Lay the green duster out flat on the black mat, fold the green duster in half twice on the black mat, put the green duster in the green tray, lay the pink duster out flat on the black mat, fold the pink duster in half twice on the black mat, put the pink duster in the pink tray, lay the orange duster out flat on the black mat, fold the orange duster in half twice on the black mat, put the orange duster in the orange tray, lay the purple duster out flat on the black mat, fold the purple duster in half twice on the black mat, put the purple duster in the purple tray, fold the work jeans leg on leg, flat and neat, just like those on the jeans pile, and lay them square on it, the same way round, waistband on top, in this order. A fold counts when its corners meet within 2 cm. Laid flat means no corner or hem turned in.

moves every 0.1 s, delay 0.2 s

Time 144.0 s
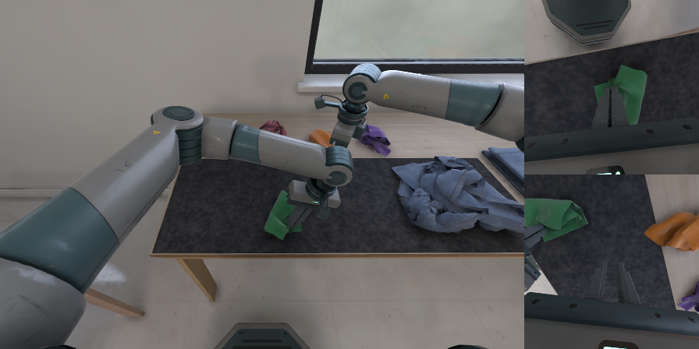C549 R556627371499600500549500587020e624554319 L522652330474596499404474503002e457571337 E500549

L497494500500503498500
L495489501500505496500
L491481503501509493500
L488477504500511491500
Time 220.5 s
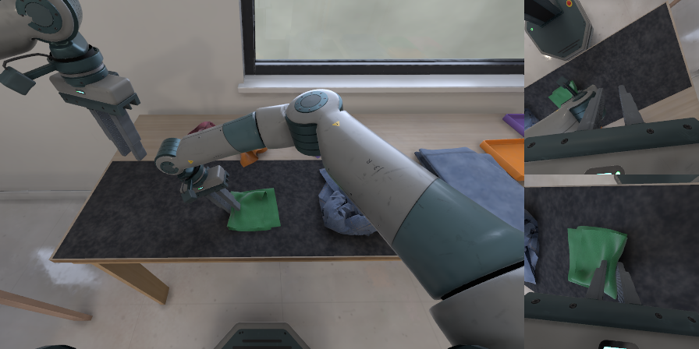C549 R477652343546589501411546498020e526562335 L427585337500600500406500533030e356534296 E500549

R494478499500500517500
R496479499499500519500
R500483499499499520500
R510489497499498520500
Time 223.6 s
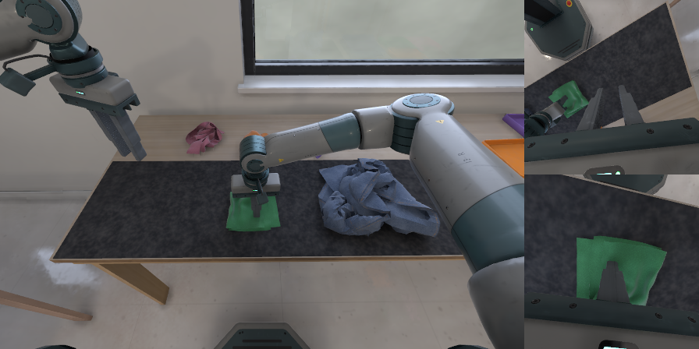C549 R495656341500600499400500493000e577565339 L427586337500600500406500533030e356534295 E500549

R512500500
R513500500
R514500500
R514500500
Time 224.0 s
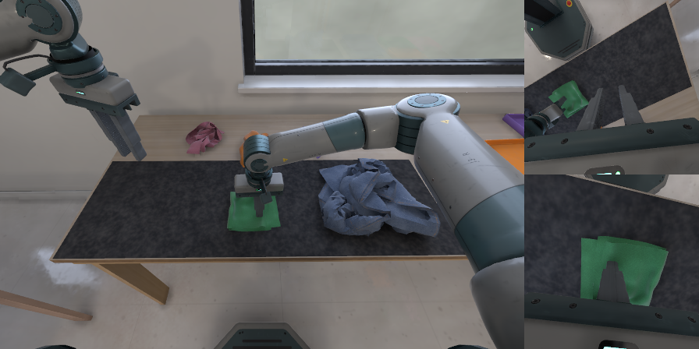C549 R497656341500600499400500493000e580565339 L427586337500600500406500533030e356534295 E500549

R514500499
R514500499
R514499500
R515499500
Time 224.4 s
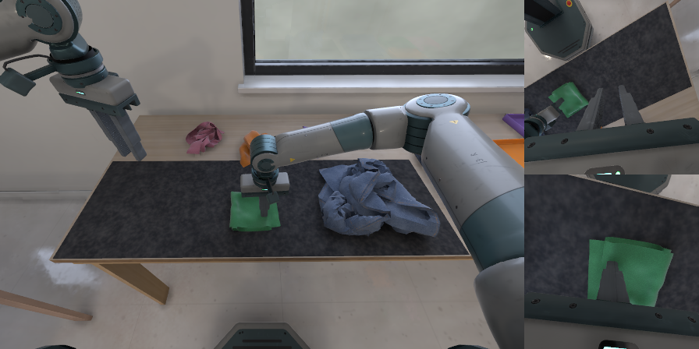C549 R501656342500600499400500493000e584564338 L427586337500600500406500533030e356534295 E500549

R514500500
R512500500
R510501500
hold
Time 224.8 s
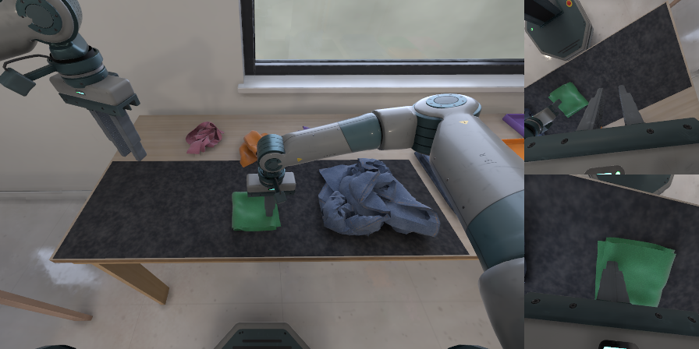C549 R505656342500600499400500493000e588564337 L427586337500600500406500533030e356534295 E500549

hold
hold
hold
R501495499
R500489499
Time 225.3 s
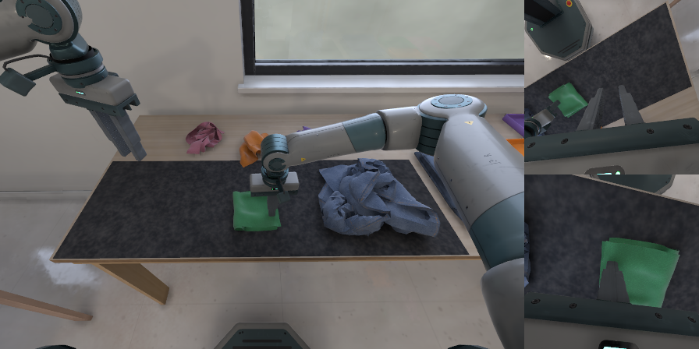C549 R507656342500600499400500493000e589564337 L427586337500600500406500533030e356534295 E500549

R493487500
R484487499
R476491499
R471496499
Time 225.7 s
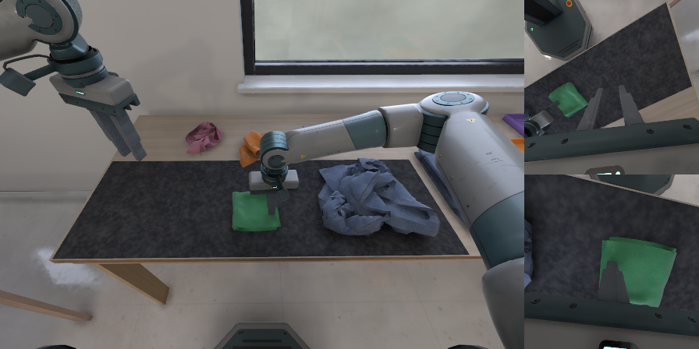C549 R505653342500600499400500493000e588562337 L427586337500600500406500533030e356534295 E500549

R472502499
R476506498
R484509498
R491510498
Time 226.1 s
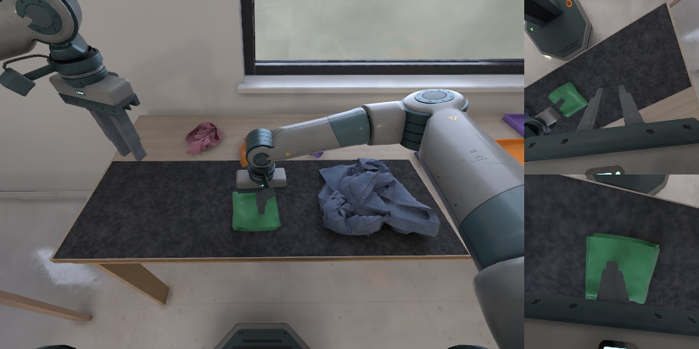C549 R496653342501600499400501493000e579563339 L427586337500600500406500533030e356534295 E500549

hold
hold
hold
hold
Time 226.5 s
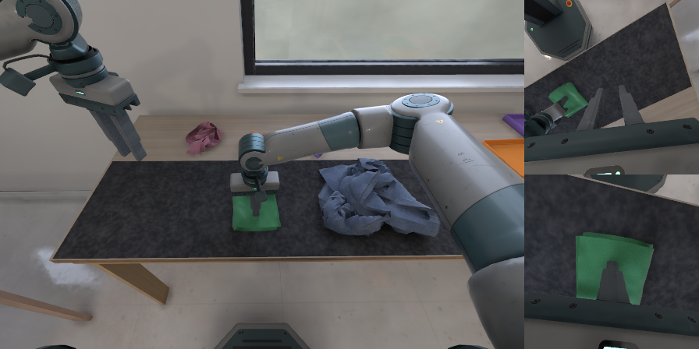C549 R494655342500600499400500493000e577565339 L427586337500600500406500533030e356534295 E500549

R503500499
R506500499
R509500499
R512499499
R514499500
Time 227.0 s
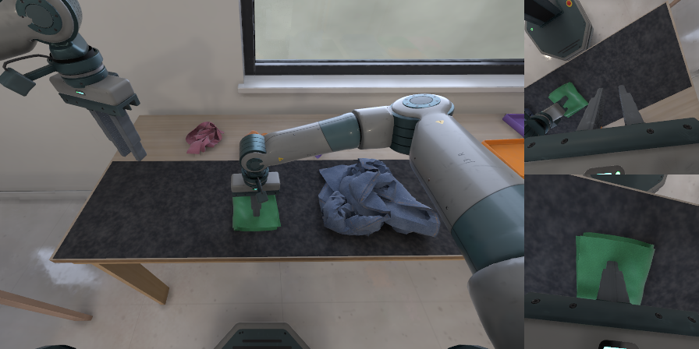C549 R495656342500600499400500493000e578565339 L427586337500600500406500533030e356534295 E500549

R515499501
R515499501
R515499500e512496498
R512499499
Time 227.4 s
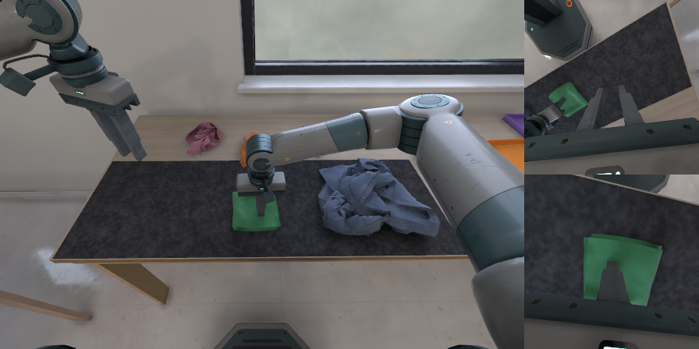C549 R499656342500600499400500493000e582565338 L427586337500600500406500533030e356534295 E500549

R509499499
hold
hold
hold
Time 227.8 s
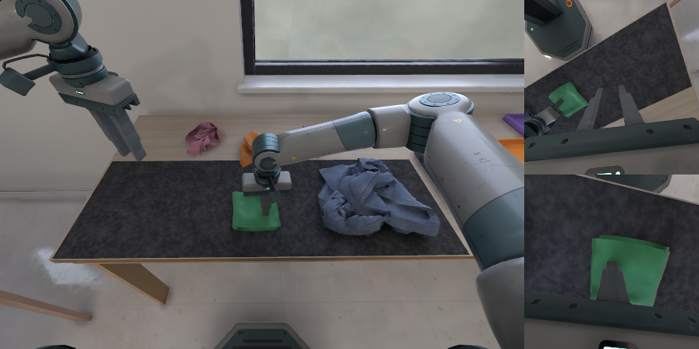C549 R502655342500600499400500493000e585564338 L427586337500600500406500533030e356534295 E500549

hold
R501491499
R499482500
R491474501500500498500
R482472502501500496500
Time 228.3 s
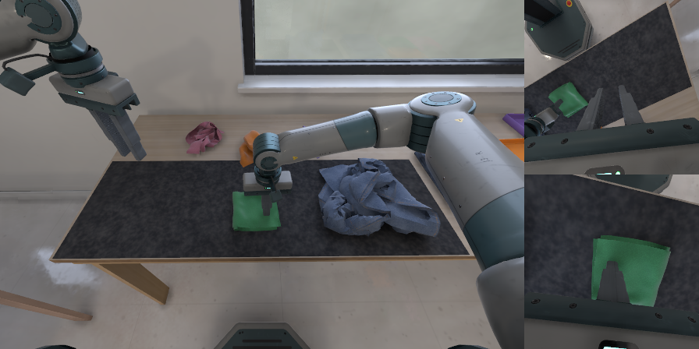C549 R502653342500600499400500493000e585562338 L427586337500600500406500533030e356534295 E500549

R472476503501500495500
R466482504501500495500
R462487505500500496500
R462491506500500496500
